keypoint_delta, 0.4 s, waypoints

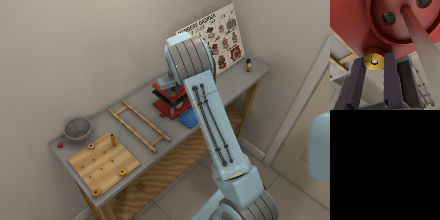R 46 755 783, 0 100 -1, 90 0 45, 25. Base. Camera 1705, 0 74 67, 100 0 0

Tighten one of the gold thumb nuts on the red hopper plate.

R501500496520500520480500481 B500500500
